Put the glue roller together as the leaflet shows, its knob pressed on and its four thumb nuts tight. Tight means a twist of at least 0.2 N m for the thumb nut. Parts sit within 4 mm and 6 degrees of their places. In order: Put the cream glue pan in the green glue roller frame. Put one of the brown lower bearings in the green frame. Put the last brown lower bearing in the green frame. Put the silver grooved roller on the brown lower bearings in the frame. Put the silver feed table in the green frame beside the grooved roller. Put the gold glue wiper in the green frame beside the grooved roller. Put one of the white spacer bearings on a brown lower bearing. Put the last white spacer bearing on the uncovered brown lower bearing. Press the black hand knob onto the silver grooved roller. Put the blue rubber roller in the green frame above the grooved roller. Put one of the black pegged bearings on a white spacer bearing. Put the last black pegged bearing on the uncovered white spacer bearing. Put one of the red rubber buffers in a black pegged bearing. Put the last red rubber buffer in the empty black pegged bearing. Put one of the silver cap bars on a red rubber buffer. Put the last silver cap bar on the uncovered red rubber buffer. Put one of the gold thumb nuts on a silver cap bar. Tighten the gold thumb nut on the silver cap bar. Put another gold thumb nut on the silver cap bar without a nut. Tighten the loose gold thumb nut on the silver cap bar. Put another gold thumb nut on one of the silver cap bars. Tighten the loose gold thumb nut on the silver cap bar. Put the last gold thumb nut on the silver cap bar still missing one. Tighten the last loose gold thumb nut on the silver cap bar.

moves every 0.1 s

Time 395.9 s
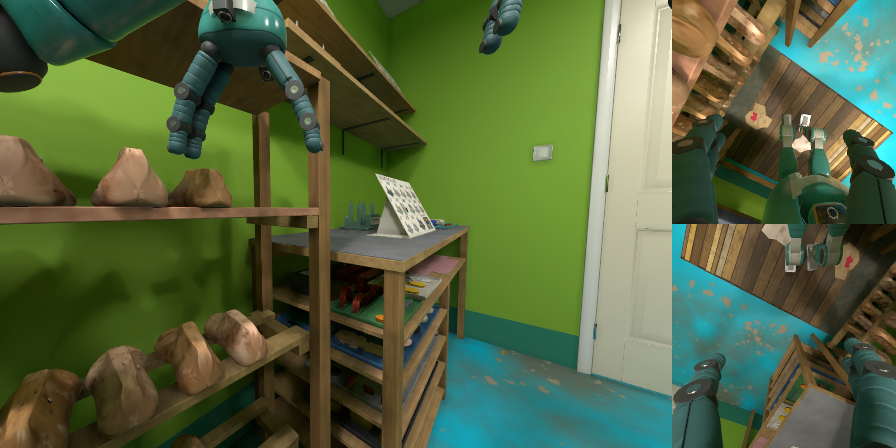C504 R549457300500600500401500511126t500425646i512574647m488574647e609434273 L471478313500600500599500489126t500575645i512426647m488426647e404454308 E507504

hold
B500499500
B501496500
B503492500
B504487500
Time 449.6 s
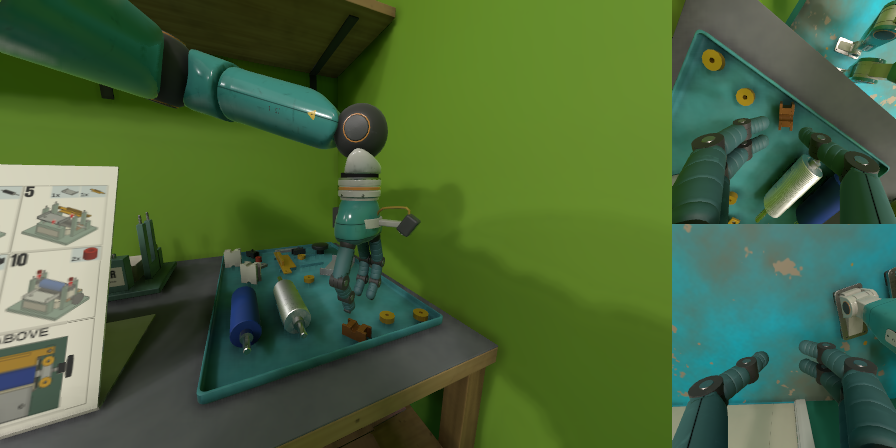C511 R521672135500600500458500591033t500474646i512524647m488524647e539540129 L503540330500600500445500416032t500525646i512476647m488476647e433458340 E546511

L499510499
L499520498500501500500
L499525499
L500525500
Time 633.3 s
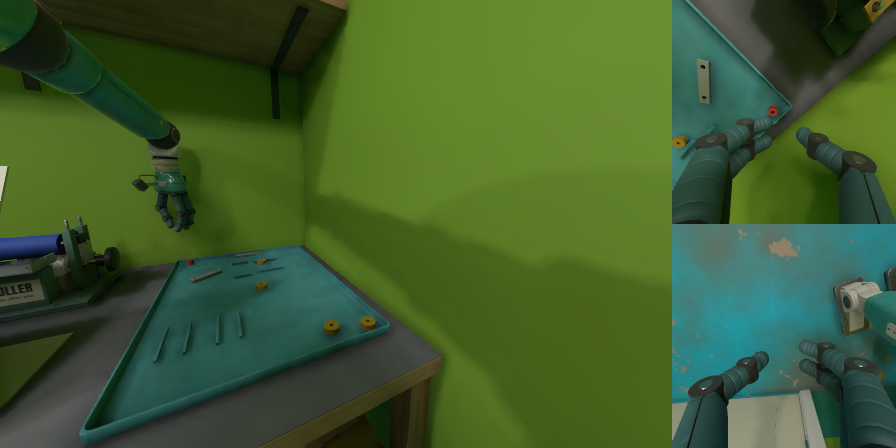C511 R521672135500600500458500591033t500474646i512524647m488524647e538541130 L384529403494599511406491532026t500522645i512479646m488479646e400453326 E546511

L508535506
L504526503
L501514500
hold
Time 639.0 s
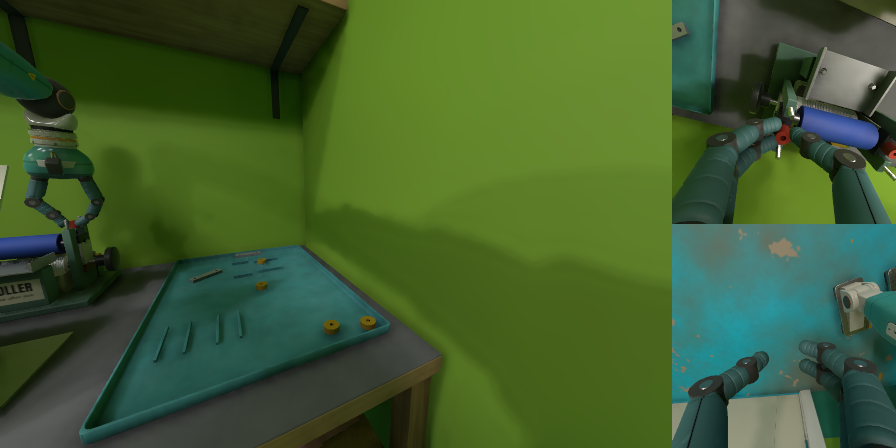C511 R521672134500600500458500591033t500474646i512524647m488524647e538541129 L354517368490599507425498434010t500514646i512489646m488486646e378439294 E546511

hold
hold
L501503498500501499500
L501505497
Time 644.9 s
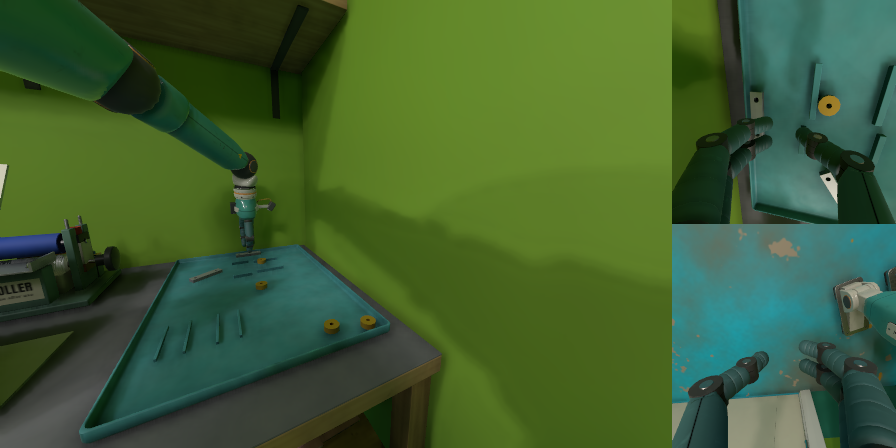C511 R521672135500600500458500591033t500474646i512524647m488524647e539540129 L428544415493599515544517412025t500522646i512480647m488480647e419461337 E546511

hold
Lt500490500i500489500m500489500
Lt500475491i500484501m500484501
Lt500471485i500484501m500484501
Lt500473483i500484500m500484500
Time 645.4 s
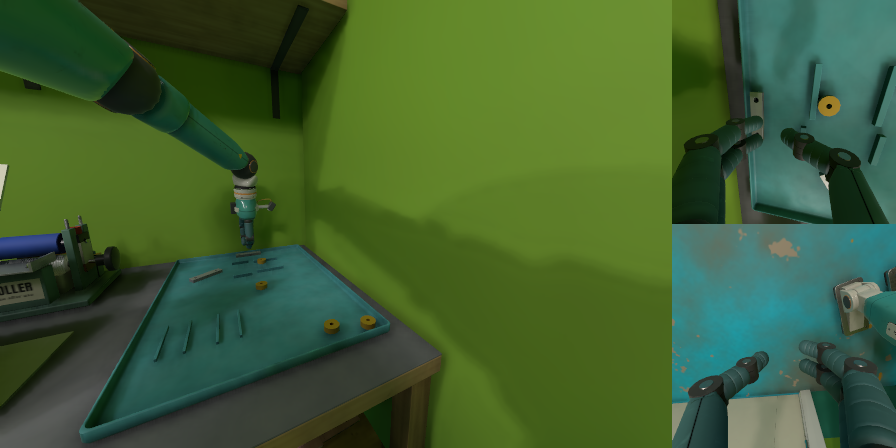C511 R521672135500600500458500591033t500474646i512524647m488524647e539540129 L428545415493599515544517412017t500500639i512467647m488466648e419461337 E546511

Lt500482487i500489499
Lt500490492
Lm500497499
Lt500499498
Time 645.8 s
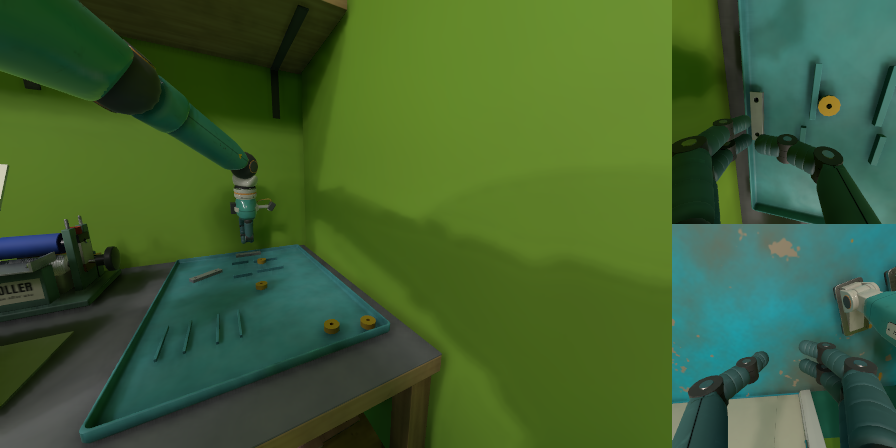C511 R521672135500600500458500591033t500474646i512524647m488524647e539540129 L428545415493599515544517412009t500482625i512456647m488456647e419461337 E546511

Lt500499496
Lt500500496
hold
Lt500500496
hold
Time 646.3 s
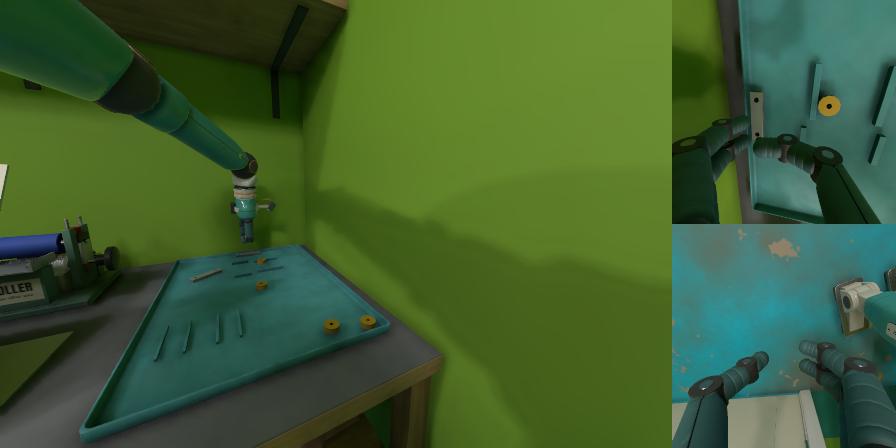C511 R521672135500600500458500591033t500474646i512524647m488524647e539540129 L428544415493599515544517412009t500482620i512456647m488455647e419461337 E546511

L500502500t500499498
L500510501
L499517502t500500501
L499518502
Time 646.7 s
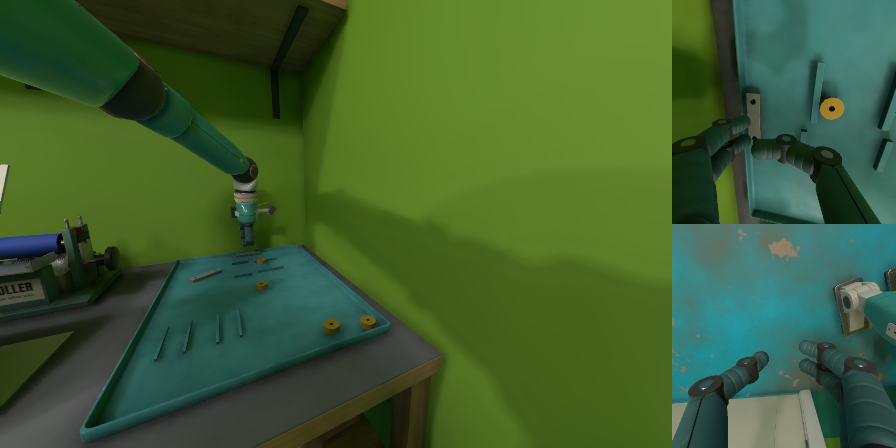C511 R521672134500600500458500591033t500474646i512524647m488524647e539540129 L428548415493599515544517412008t500481618i512456647m488455647e420464338 E546511

L500516501501499500500t500500498
L500511500t500500497
L500508500
L499505500
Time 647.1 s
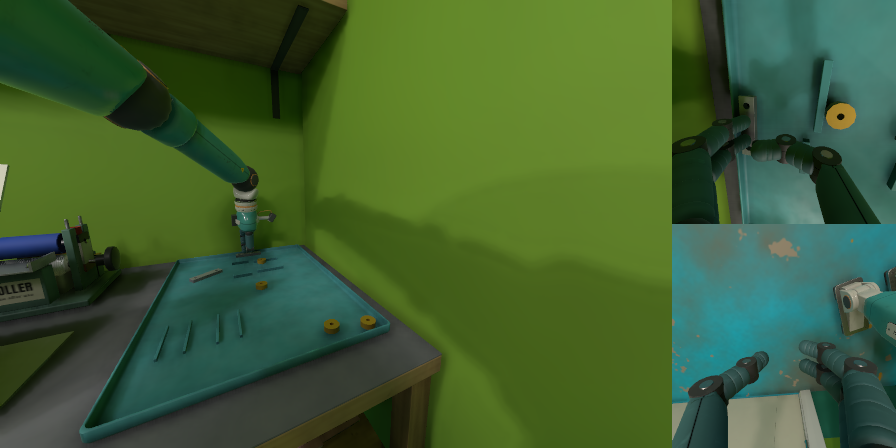C511 R521672135500600500458500591033t500474646i512524647m488524647e539540129 L428553416493598516545518412008t500481616i512456647m488455646e421467338 E546511

L499505499
L498505498m500501501
L497505497i500500501
L494505494t500500501m500501502
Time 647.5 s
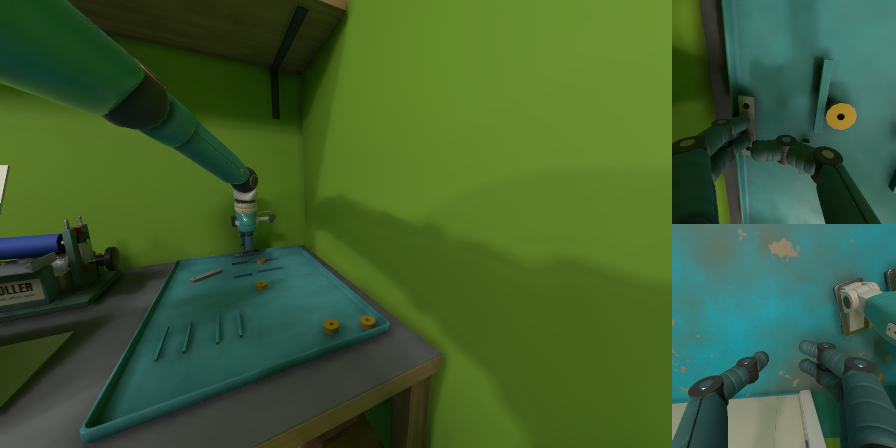C511 R521672135500600500458500591033t500474646i512524647m488524647e538541130 L427553416492598517544519412009t500481616i512455646m488455646e420466338 E546511

L490505490498500500500i500501501m500502502
L489506488t500500502i500503501m500504502
L490506488
L490505487
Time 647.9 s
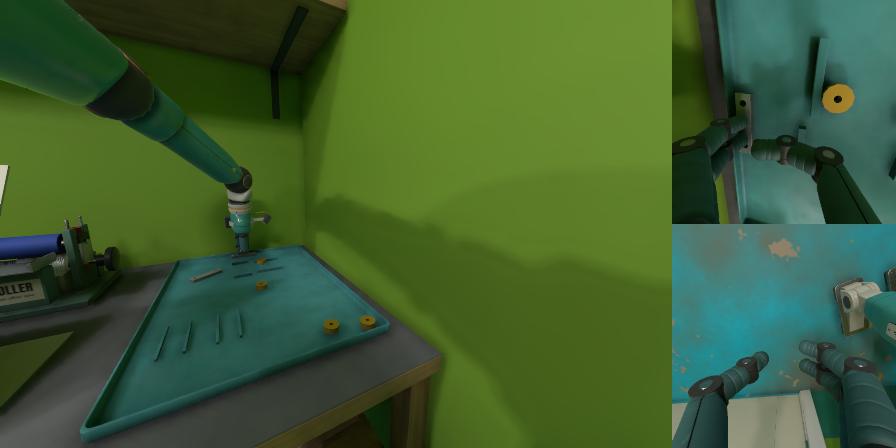C511 R521672135500600500458500591033t500474646i512524647m488524647e538541130 L424554412492598518544520412012t500481618i512453647m488451648e416463336 E546511

L490504488
L494504492
hold
L499505497
hold
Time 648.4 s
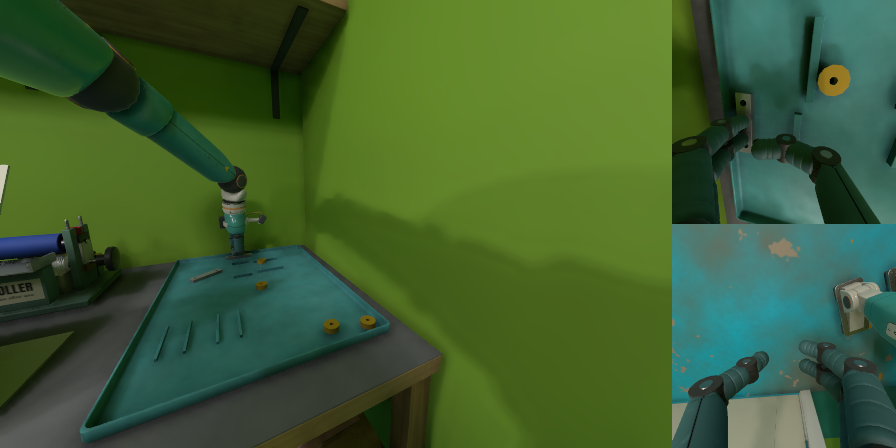C511 R521672135500600500458500591033t500474646i512524647m488524647e538541129 L422553410492598518544520412011t500481618i512454647m488452648e413461335 E546511

L498505496
L494505493
L491505489
L488505486
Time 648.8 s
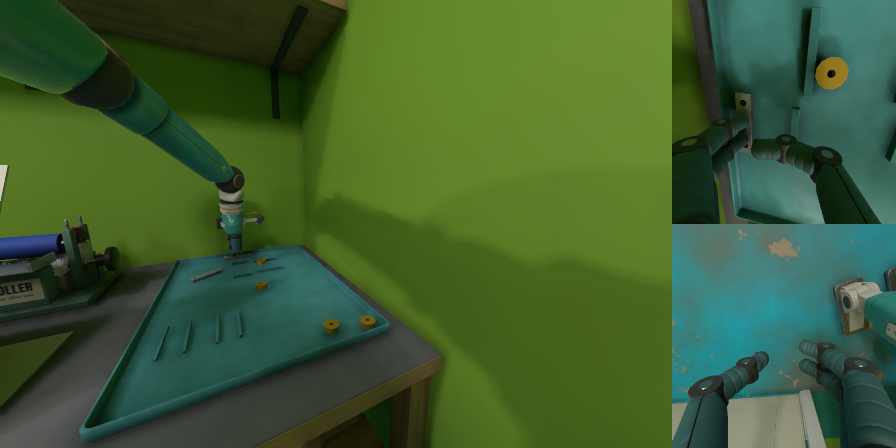C511 R521672135500600500458500591033t500474646i512524647m488524647e538541129 L421553409492598518544520412011t500481618i512454647m488452648e411460334 E546511

L488505484
L488505484
L488505484
L487504484
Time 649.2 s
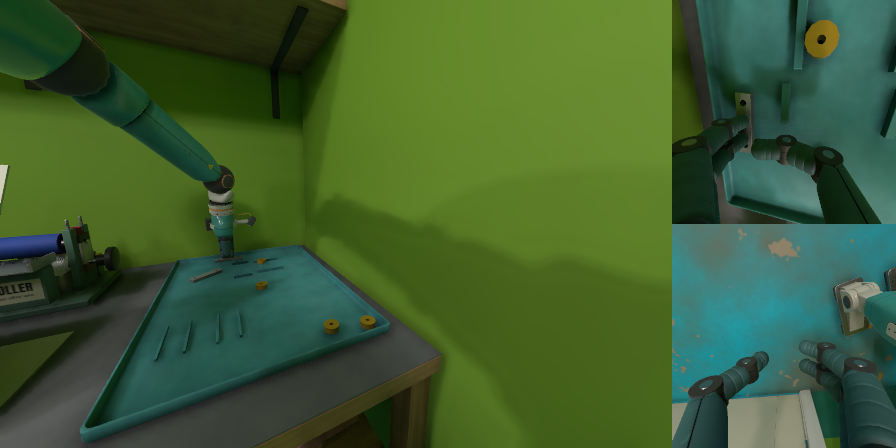C511 R521672135500600500458500591033t500474646i512524647m488524647e539541129 L416553402492598518544520412011t500481618i512454647m488452648e405457330 E546511

L487504484
L487504484
L488504484
L488504484
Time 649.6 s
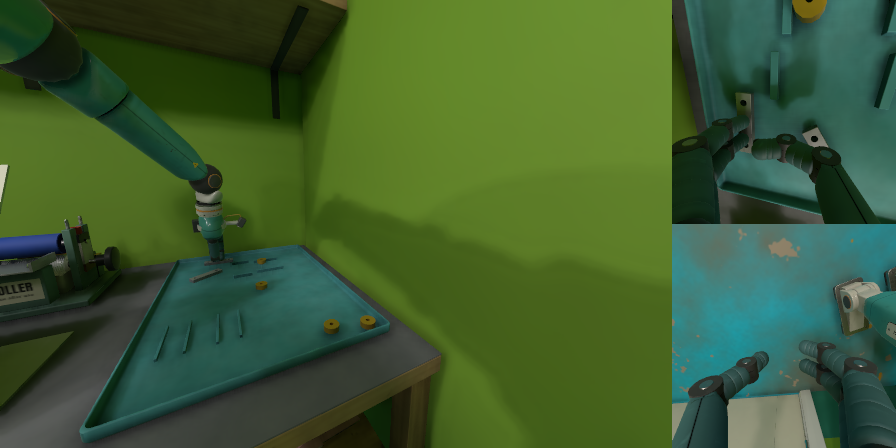C511 R521672135500600500458500591033t500474646i512524647m488524647e539541129 L411553397492598518544519412011t500481618i512454648m488452648e401454327 E546511

L488504484
L487505485
L488506486
L491506488
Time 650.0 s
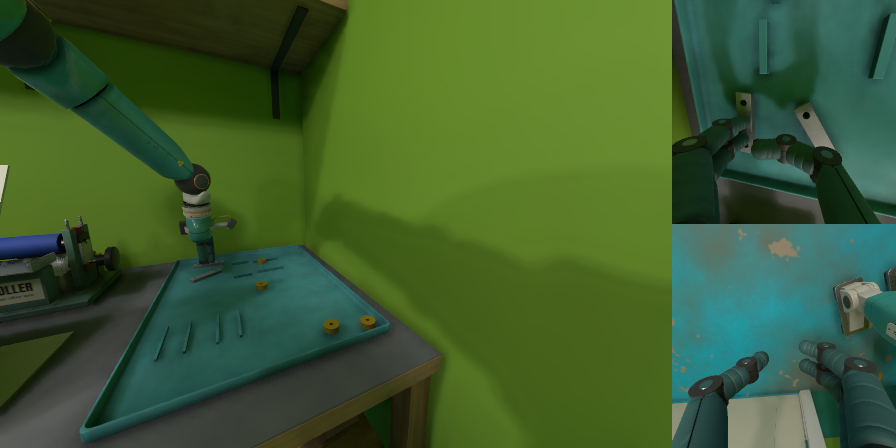C511 R521672135500600500458500591033t500474646i512524647m488524647e539541130 L407553392492598518544520412010t500481618i512454648m488452648e397451323 E546511

L494506491
L496505494
L496502495i500502499m500505498
L497494497t500500501i500503498m500504498
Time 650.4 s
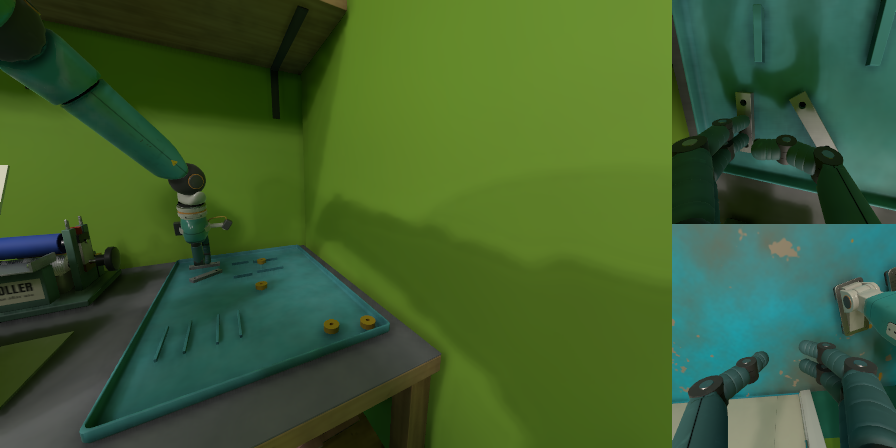C511 R521672135500600500458500591033t500474646i512524647m488524647e539540129 L406553389492598518544519412010t500481618i512455647m488453648e396450322 E546511

L497486502i500503497m500503497
L494481514496500498500i500501499m500501499
L490483524493500497500t500500497i500499500m500499500
L491487525493501497500i500498502m500499501
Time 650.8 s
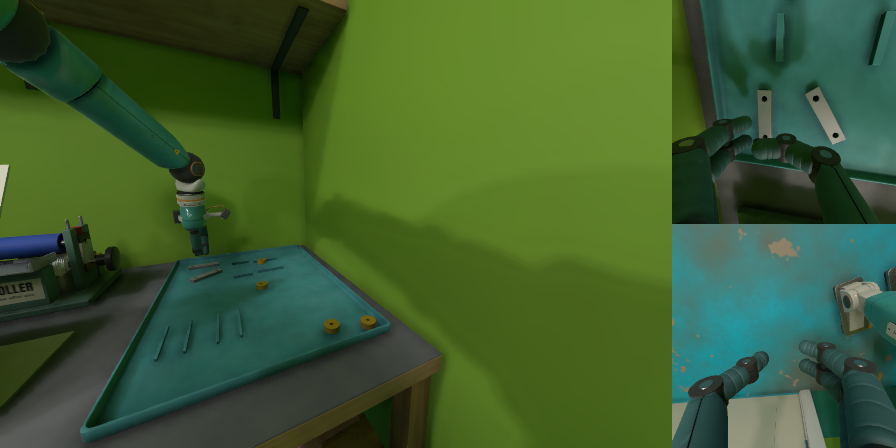C511 R522672135500600500458500591033t500474646i512524647m488524647e539540129 L403546395494599512545513411007t500481618i512457645m488457646e397451324 E546511

L494490520495501497500
L497494510497500499500i500499501
L499498503
hold
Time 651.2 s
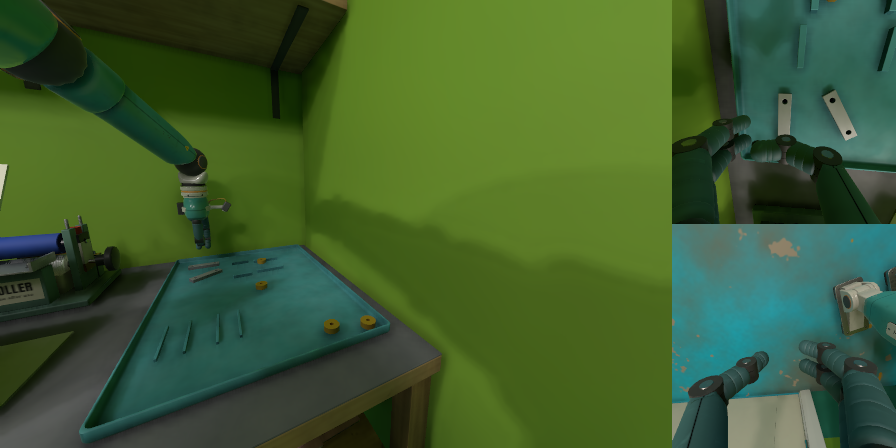C511 R522672135500600500458500591033t500474646i512524647m488524647e539540129 L401544400497600506544507411008t500481616i512456647m488456646e402455328 E546511

hold
Lt500503504i500498500m500498500
Lt500519521i500491502m500491502
Lt500550534i500483502m500481502
Lt500581526i500476500m500479501
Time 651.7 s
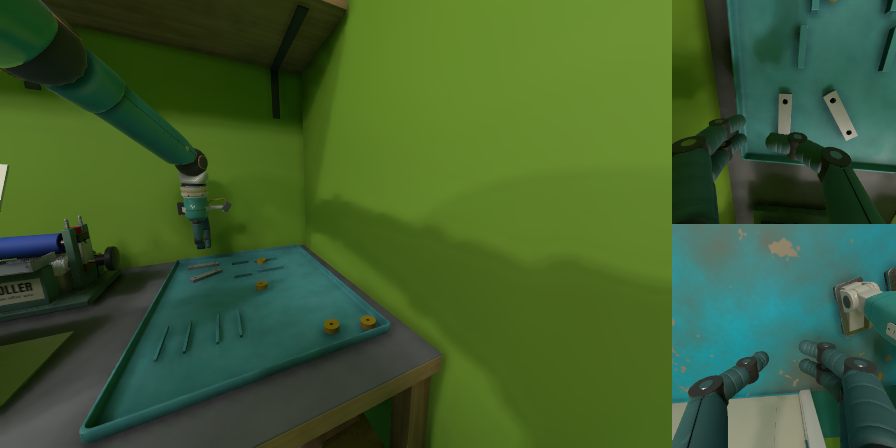C511 R522672135500600500458500591033t500474646i512524647m488524647e539540129 L401544400497600506544507411037t500500638i512446649m488446648e402455328 E546511

Lt500568510m500480498
Lt500544496i500487498
Lt500521494
Li500497499
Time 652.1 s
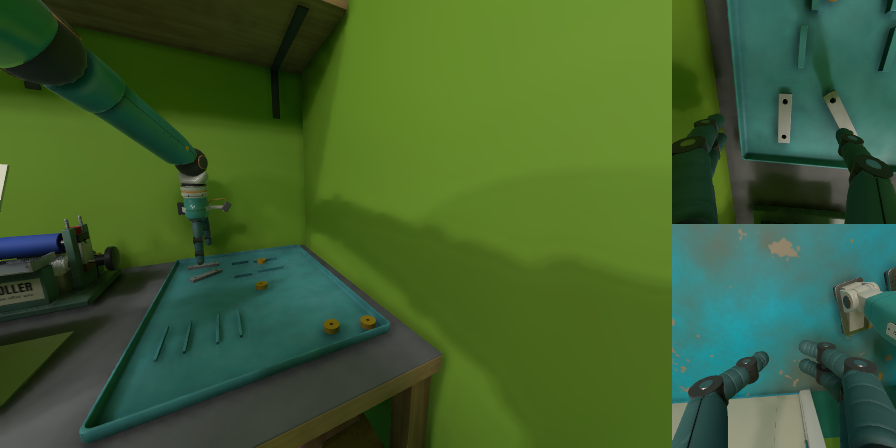C511 R521672135500600500458500591033t500474646i512524647m488524647e539540129 L401544400497600506544507411126t500570647i512426647m488427647e402455328 E546511

hold
Lt500495500i500505500m500505500
Lt500488500i500512500m500512500
Lm500512500
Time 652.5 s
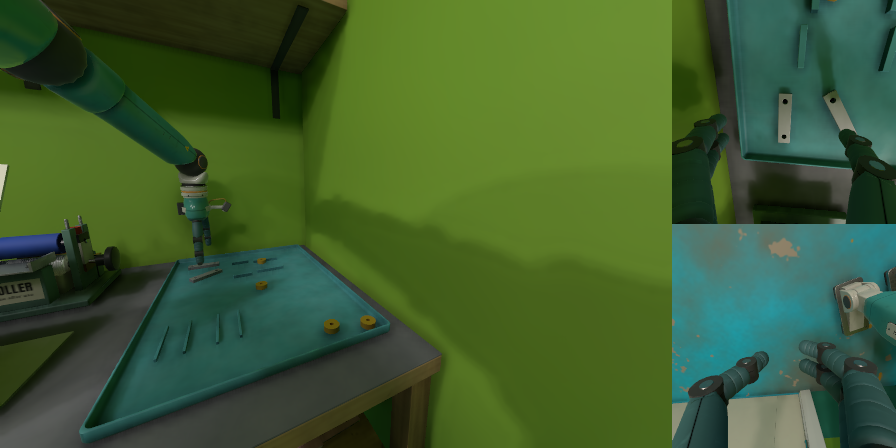C511 R521672135500600500458500591033t500474646i512524647m488524647e539540129 L401544400497600506544507411119t500568646i512432647m488433647e402455328 E546511

Lt500491499i500510499m500511499
Lt500494499i500510499m500511499
Lt500494500i500511500m500512500
Lt500494500i500512500m500513499
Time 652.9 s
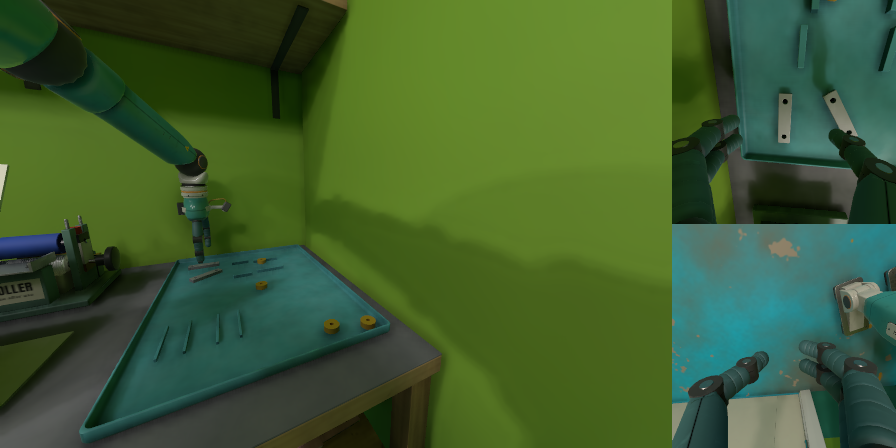C511 R521672135500600500458500591033t500474646i512524647m488524647e539540129 L401544400497600506544507411094t500558646i512446647m488448646e402455328 E546511

Lt500493500i500512497m500513494
Lt500492499i500512493m500513489
Lt500492500i500513486m500513486
Lt500491497i500512487m500511490
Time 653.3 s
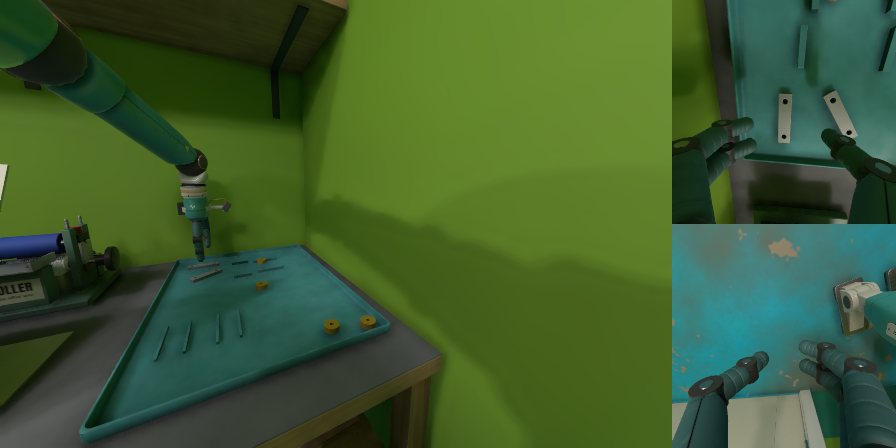C511 R521672135500600500458500591033t500474646i512524647m488524647e539540129 L401544400497600506544507411068t500549645i512463639m488466636e402455328 E546511

Lt500491494i500511492m500510495
Lt500491490i500510497m500508499
Lt500487487i500506499
Lt500489490i500505499m500503500
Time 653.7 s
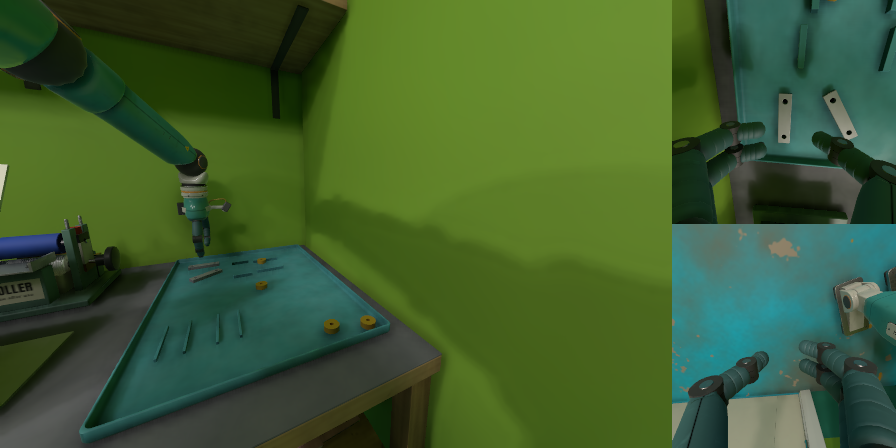C511 R521672135500600500458500591033t500474646i512524647m488524647e539540129 L401544400497600506544507411043t500536635i512475631m488476631e402455328 E546511

Lt500491494
Lt500494499
Lt500495500
hold
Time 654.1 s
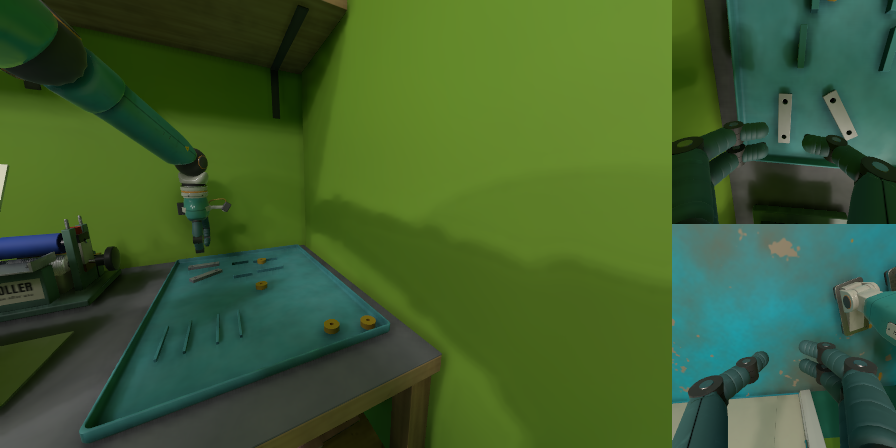C511 R521672135500600500458500591033t500474646i512524647m488524647e539540129 L401544400497600506544507411031t500526630i512477630m488477631e402455328 E546511

hold
hold
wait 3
L500502500
L499512501500499500500e507503504
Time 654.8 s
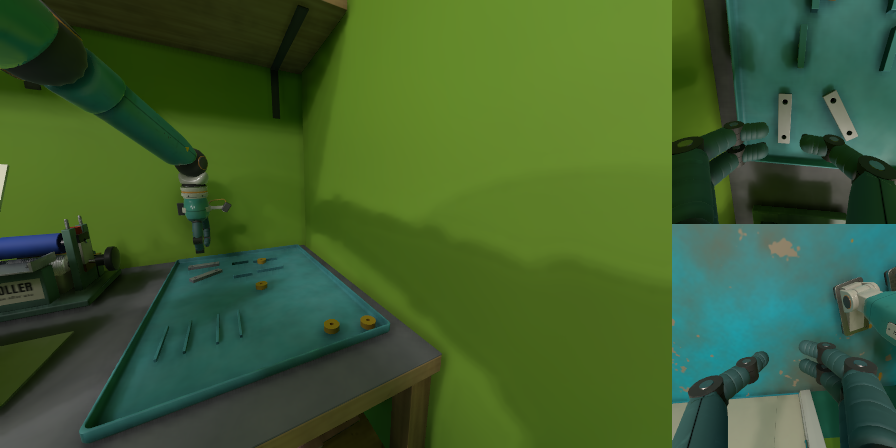C511 R521672135500600500458500591033t500474646i512524647m488524647e539540129 L401545400497600506545507411030t500524630i512477630m488477631e402455328 E546511

L499522501
L499525502500499500500
L498525501
L500520502
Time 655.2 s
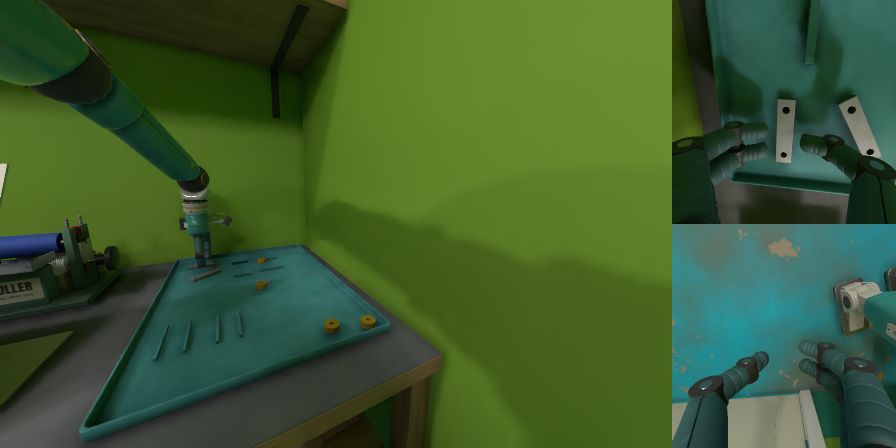C511 R521671135500600500458500591033t500474646i512524647m488524647e539540129 L401555400497600506546507411030t500524630i512477630m488477631e406460331 E546511

L500514501
L500507500
hold
L500502500500500500500
hold
Lt500498501i500505500m500505499
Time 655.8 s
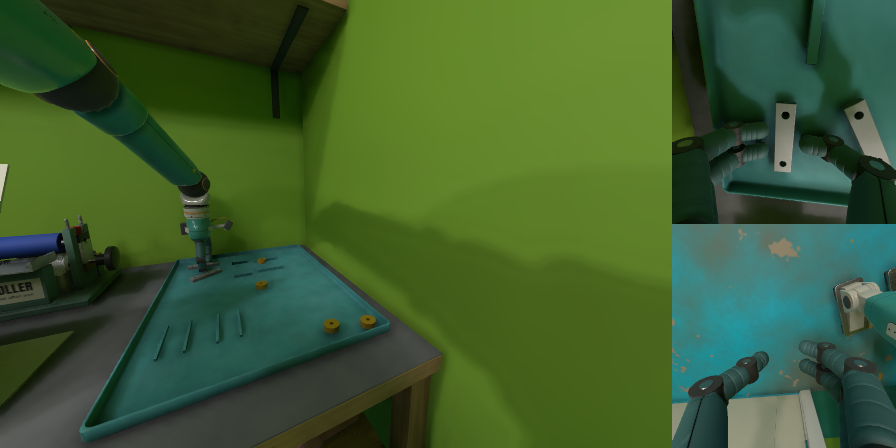C511 R521671135500600500458500591033t500474646i512524647m488524647e539540129 L401557401497600506546507411029t500523628i512477630m488477631e407462332 E546511

Lt500491501
Li500505500m500505500
Lt500498501i500505500m500505500
Lt500505501i500505500m500505500
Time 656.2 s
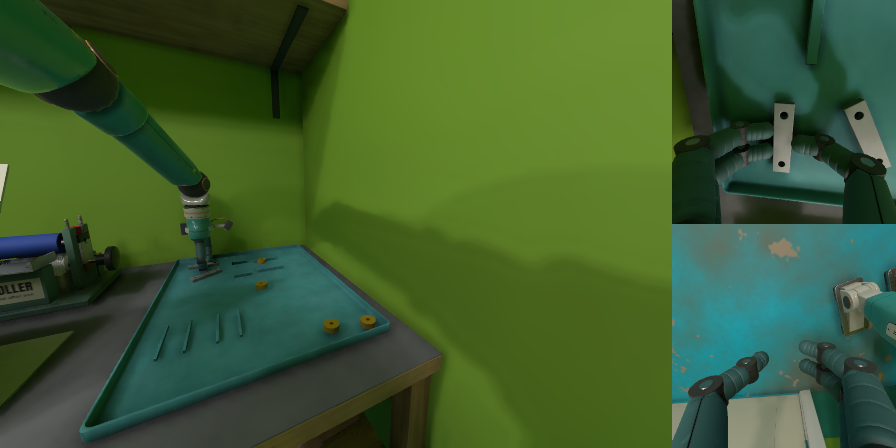C511 R521671135500600500458500591033t500474646i512524647m488524647e539540129 L401557400497600506546507411016t500516629i512482631m488482631e407462332 E546511

Lt500501500i500502499m500502499
Lt500493496i500506496m500506496
Lt500486492i500510494m500510494
Lt500486492i500510494m500510494
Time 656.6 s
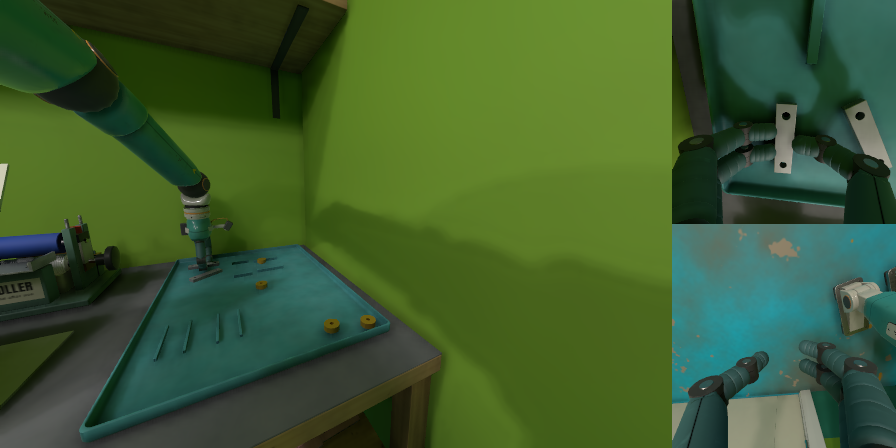C511 R521671135500600500458500591033t500474646i512524647m488524647e539540129 L401557400497600506546507411013t500516627i512486629m488485629e407462332 E546511

Lt500486492i500512495m500511495
Lt500487493i500511496m500511496
Lt500488494m500510496
Li500510496
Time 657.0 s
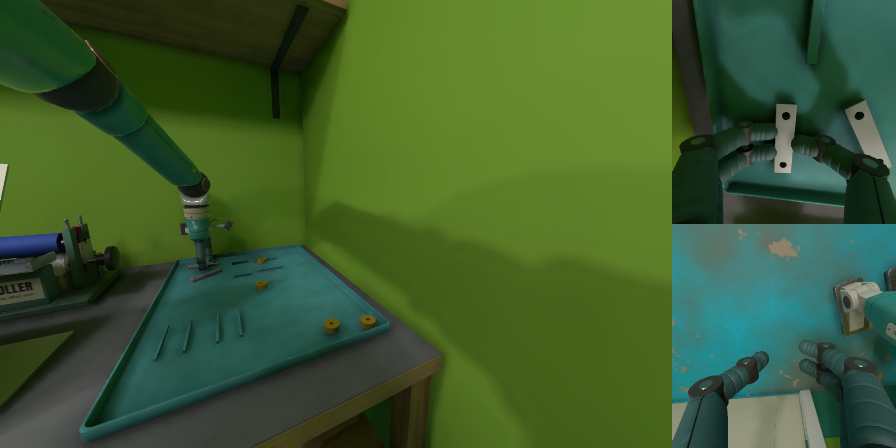C511 R521671135500600500458500591033t500474646i512524647m488524647e539540129 L401557400497600506546507411013t500516628i512486630m488486630e407462332 E546511

Lt500490494i500509496m500508496
L500499500t500491495i500508497m500507497
L499490500500499500500i500507497
L499479500t500492496m500506498
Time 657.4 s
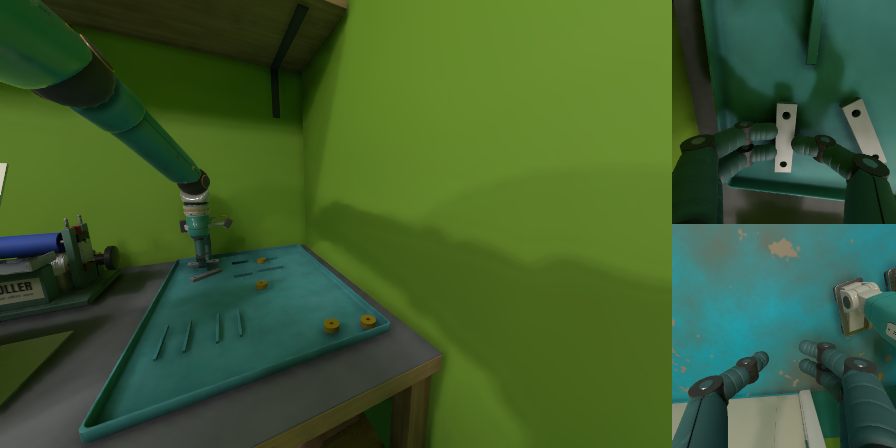C511 R521671134500600500458500591033t500474646i512524647m488524647e539540129 L401554400497600506547507412013t500516628i512486630m488486630e407461331 E546511

L499469499500499499500i500506497
L497465497500498499500m500505498
L492464495500496499500t500493496i500505498
L486464491500490498500
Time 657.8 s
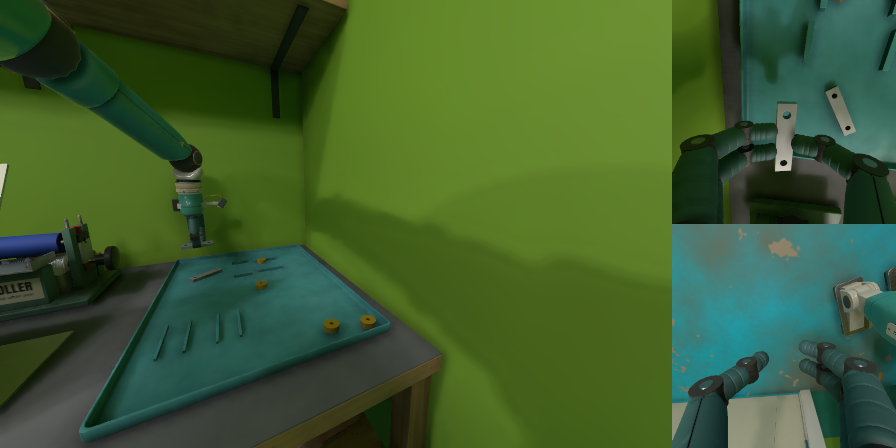C511 R522671135500600500458500591033t500474646i512524647m488524647e539540129 L398539399498600507551507414013t500516628i512486630m488486630e401453327 E546511

L479464486500477496500
L472464480500464493500t500494497m500504498
L467460476500459492500i500504498
L463458474499458492500
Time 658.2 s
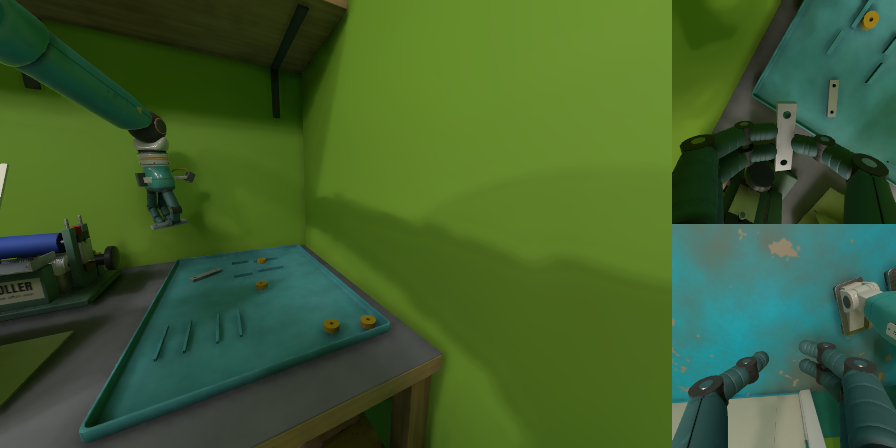C511 R522671135500600500458500591033t500474646i512524647m488524647e539540129 L386522390504600508588500452013t500515629i512486630m488486630e390445315 E546511

L464463475498458491500t500493496i500506498m500505498e479488471
L464470476497458491500i500505498e483492475
L459476474497461492500
L452482471496465493500t500494497m500505499
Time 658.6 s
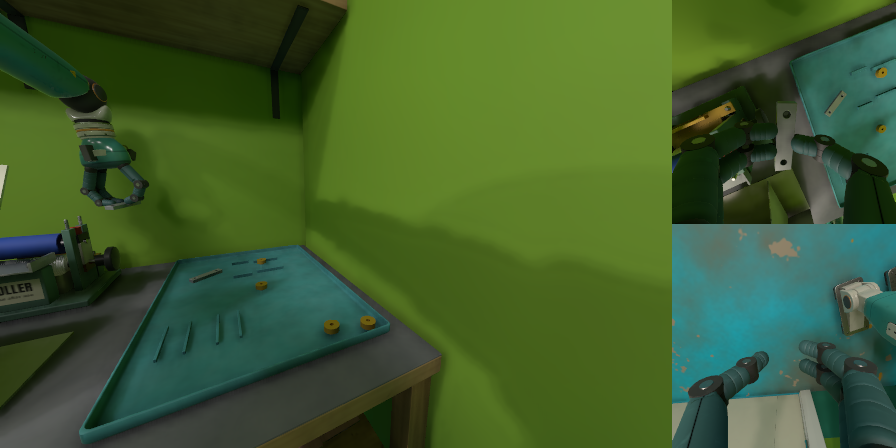C511 R521672134500600500458500591033t500474646i512524647m488524647e538541129 L369510378512599509599487511013t500516629i512486631m488486630e383441303 E546511

L452489471496467493500m500504499
L459496475496469493500
L474503483497480496500t500495497i500504498
L487507492498492499500i500504499
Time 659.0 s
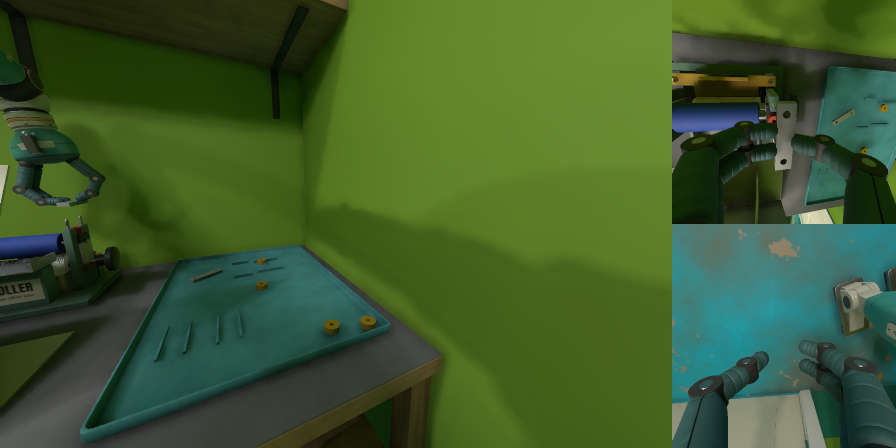C511 R521672135500600500458500591033t500474646i512524647m488524647e539541129 L354510369517598509586481546013t500516629i512486631m488486631e380441298 E546511

L495505497499498500500m500503499
Li500503499
hold
Lt500496498
L501501500m500502499
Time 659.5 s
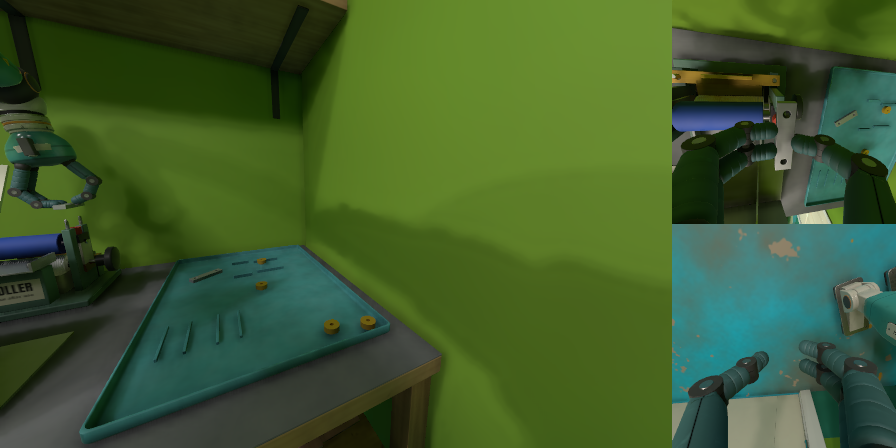C511 R521672135500600500458500591033t500474646i512524647m488524647e539541129 L353510368517598509586481547013t500516629i512486631m488486631e380441299 E546511

L502505499
L502508498499499501500
L502509498
L501508499
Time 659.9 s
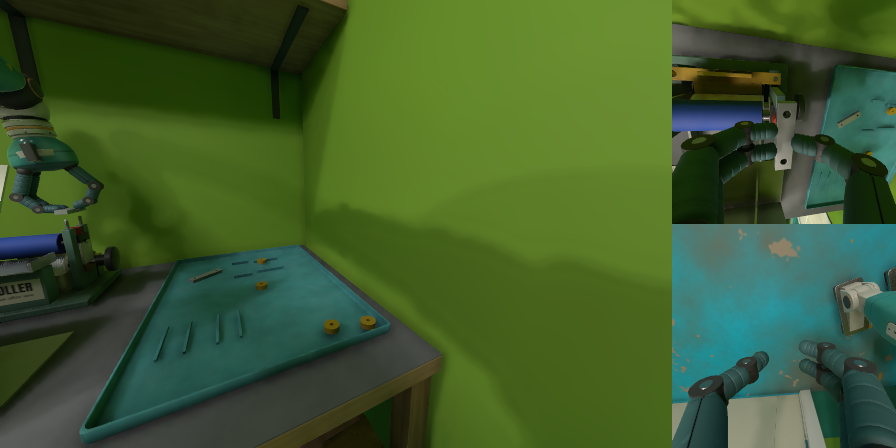C511 R521672135500600500458500591033t500474646i512524647m488524647e539541129 L354513368516598508586482548013t500516630i512486631m488486631e380441298 E546511

L500505500i500502499
hold
hold
hold
L500502500
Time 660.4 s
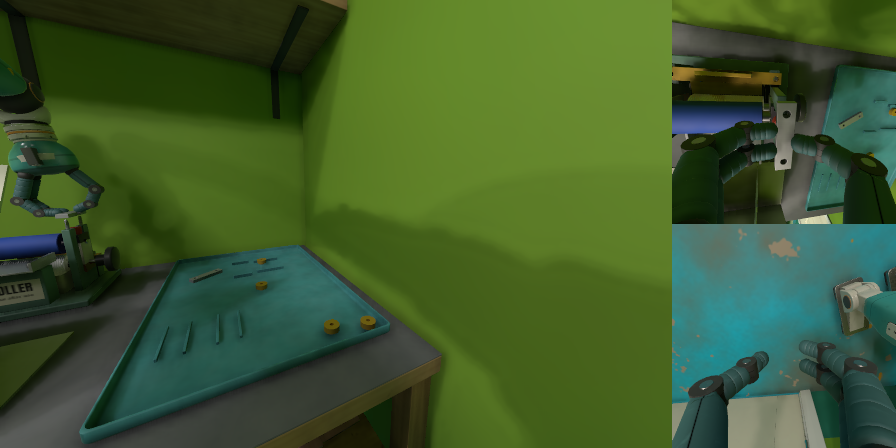C511 R521672135500600500458500591033t500474646i512524647m488524647e539541129 L354515368516598508586482548013t500515630i512486631m488486631e380441299 E546511

L500504500
L500504500
L500505500
L500507500
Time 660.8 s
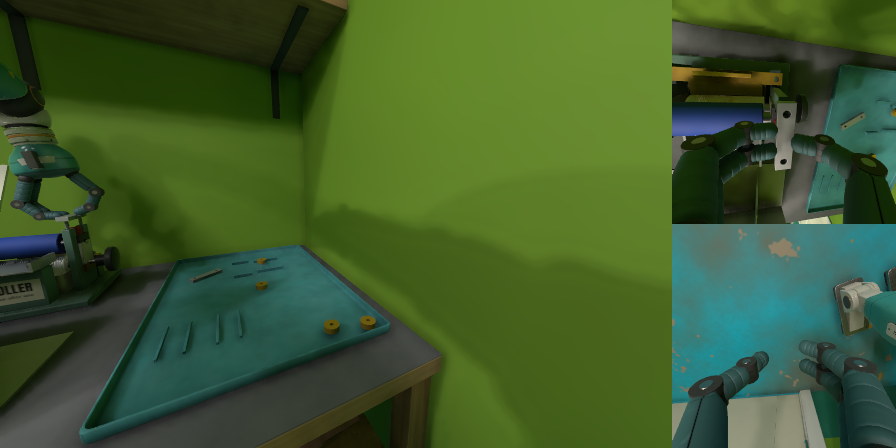C511 R521672135500600500458500591033t500474646i512524647m488524647e539541129 L354517368516598508586482548013t500515630i512486631m488486631e380442299 E546511

L500510500
L500509499e498505499
L500507500e498504499
hold
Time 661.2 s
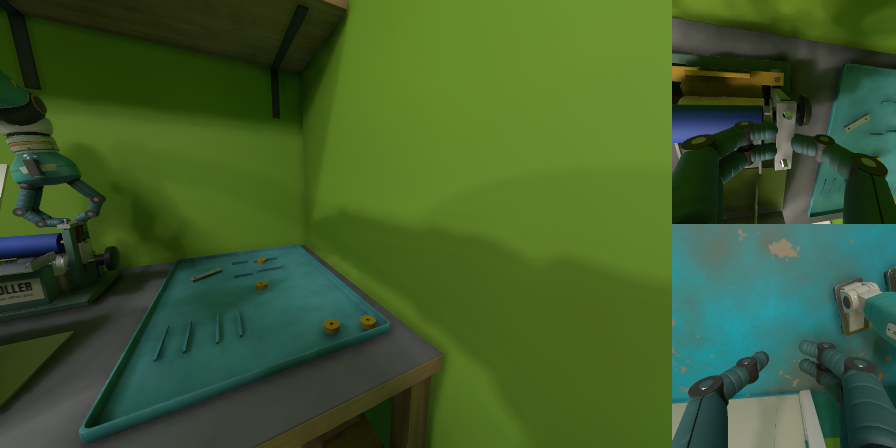C511 R521672134500600500458500591033t500474646i512524647m488524647e539541129 L354520367516598508586482548013t500515629i512486631m488486631e379444299 E546511

hold
hold
L500500499
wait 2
Le497505497
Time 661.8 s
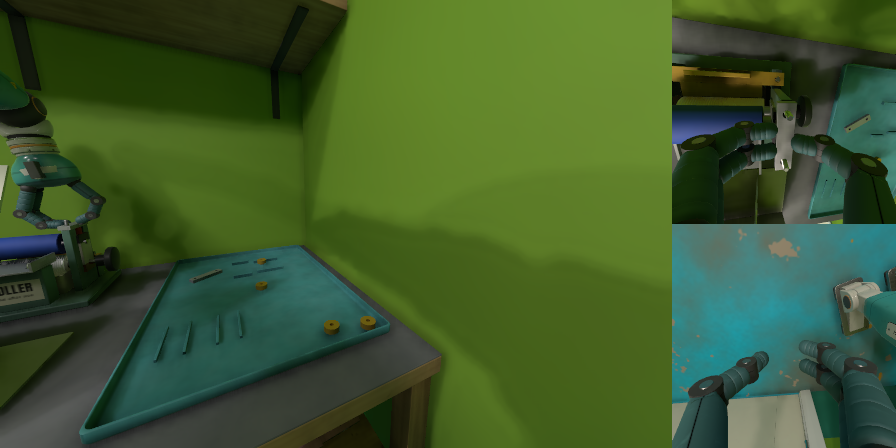C511 R521672135500600500458500591033t500474646i512524647m488524647e538541129 L354521367516598508586482548013t500515629i512486631m488486631e379444299 E546511

Le493510494
Le492512493
Le493512494
Le494513495
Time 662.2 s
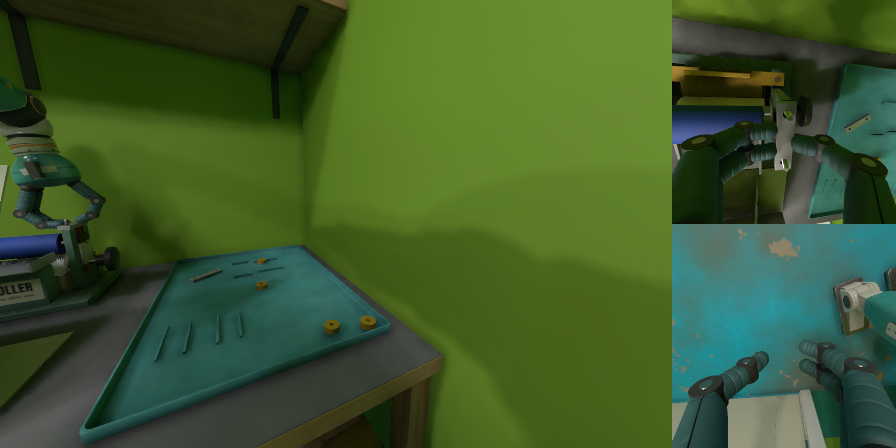C511 R521672135500600500458500591033t500474646i512524647m488524647e539541129 L354521367516598508586482548013t500515629i512486631m488486631e376448296 E546511

Le493515495
Le494515495
Le495515496
Le496515497
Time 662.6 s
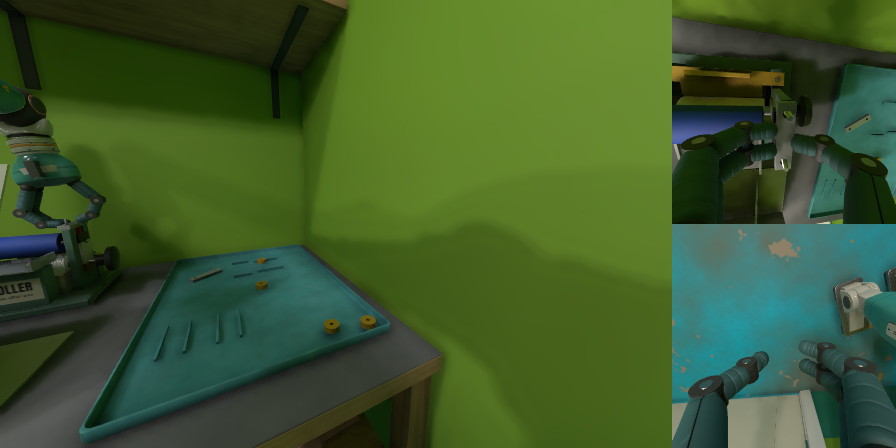C511 R521672134500600500458500591033t500474646i512524647m488524647e539540129 L354520367516598508586482548013t500515629i512486631m488486631e374455294 E546511

Lt500496496
hold
hold
Lt500497499i500501500m500501500
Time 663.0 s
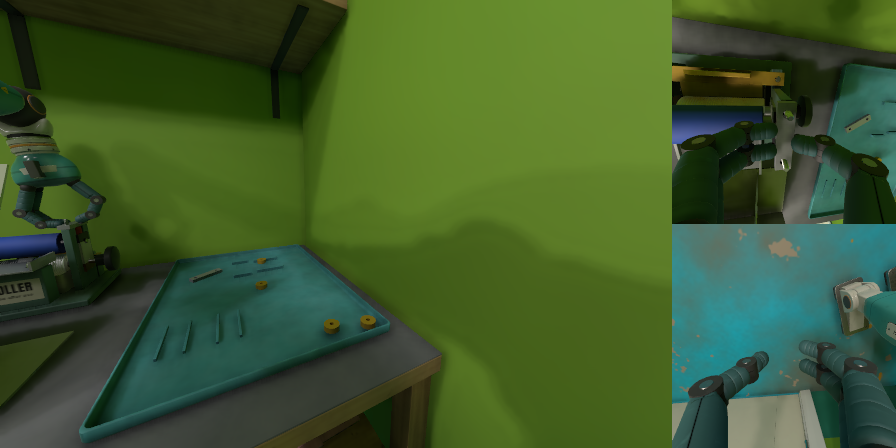C511 R521671135500600500458500591033t500474646i512524647m488524647e539540129 L354520367516598508586482548013t500516629i512486631m488486631e373457294 E546511

Lt500500501i500501500m500501500
Lt500501500i500499500m500499500
Lt500503500i500497500m500497500
Lt500504500i500495500m500495500
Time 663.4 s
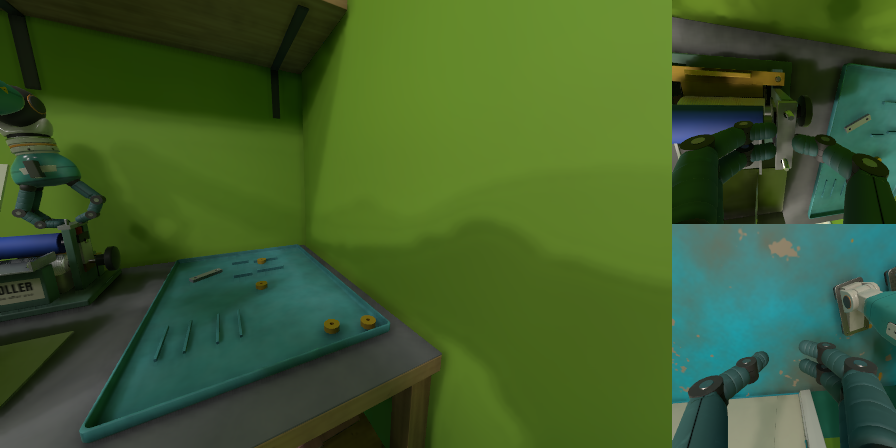C511 R521671135500600500458500591033t500474646i512524647m488524647e539540129 L354520367516598508586482548015t500517629i512485631m488485631e373457294 E546511

Lt500507500i500492500m500492500
hold
Lm500496499
hold
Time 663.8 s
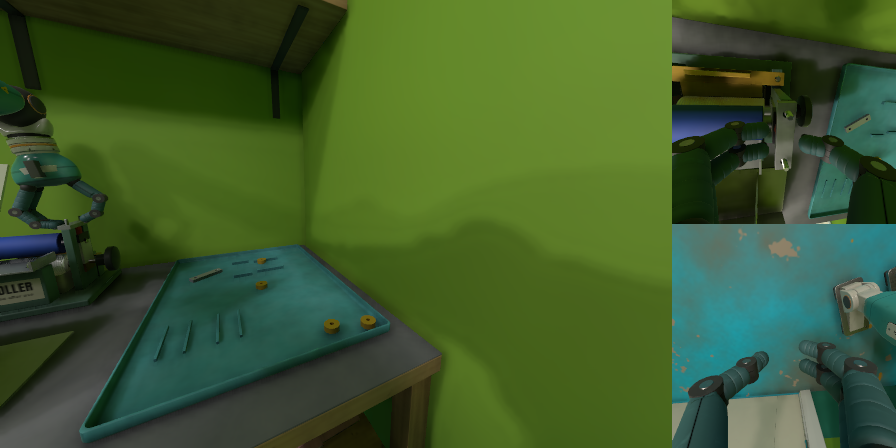C511 R521671135500600500458500591033t500474646i512524647m488524647e539540129 L354520367516598508586482548029t500523629i512477631m488477631e373457294 E546511

Li500500499
hold
hold
L500496501
L500487502500499500500
